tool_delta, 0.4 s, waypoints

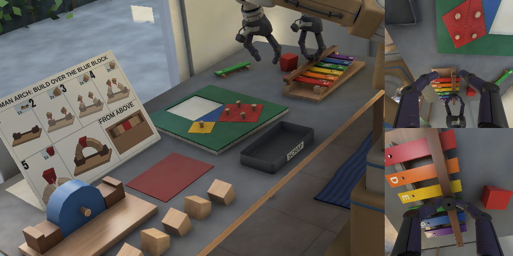R 322 669 1712, 0 100 1, -56 -1 83, 22, tips 0 -20 146, 0 19 146. L 145 567 1479, 19 96 22, -75 0 66, 41, tips 0 29 146, 0 -29 146. Base. Camera 749, -6 46 89, 99 13 0

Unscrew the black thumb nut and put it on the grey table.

R500500498500500555512t500492500i500508501 L500500500500500500501t500500499i500500500 B500500500
